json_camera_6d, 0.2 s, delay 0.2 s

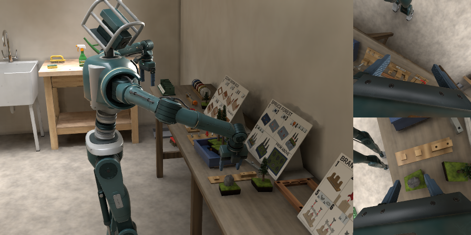R 226 212 1675, -8 73 68, 99 -5 16, 62. L -167 -206 2256, 0 94 34, -54 -28 79, 110. Base. Camera 877, 0 -94 -34
{"right": {"position": [0.226, 0.212, 1.675], "rotation": [-0.153, -0.685, 0.712, 0.985, -0.050, 0.164], "gripper": 0.062}, "left": {"position": [-0.167, -0.206, 2.256], "rotation": [-0.842, 0.183, -0.508, -0.540, -0.284, 0.792], "gripper": 0.110}, "base": [0.000, 0.000, 0.000]}

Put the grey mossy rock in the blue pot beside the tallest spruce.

{"right": {"position": [0.226, 0.221, 1.667], "rotation": [-0.159, -0.693, 0.703, 0.984, -0.052, 0.172], "gripper": 0.062}, "left": {"position": [-0.167, -0.206, 2.256], "rotation": [-0.842, 0.182, -0.508, -0.540, -0.285, 0.792], "gripper": 0.110}, "base": [0.000, 0.000, 0.000]}
